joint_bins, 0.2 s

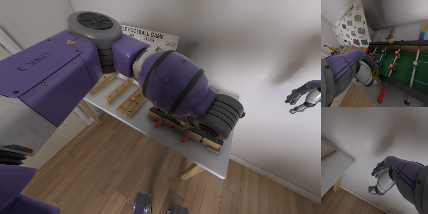R joints 136 78 -107 107 64 -62 52, 541 -394 930, 0 0 -100, 96 -27 0, 34, tips 15 22 124, 23 72 126, 6 72 126, -10 40 66. L joints 125 8 -106 118 65 -105 146, 414 -15 862, 0 -1 -100, -81 -58 1, 26, tips 14 -27 124, 24 -67 126, 6 -67 125, -10 -41 65. Torso joints 363. Base. Head 14 52. Camera 179 18 1235, 60 15 -78, 25 -97 0

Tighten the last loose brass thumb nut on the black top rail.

128 128 128 128 128 128 128 91 128 128 128 128 128 128 128 128 128 128 128 128 135 121 122 120 144 131 145 50 128 128 128 128 128 128 128 129 128 128 128 128 128 128 128 128 128 128
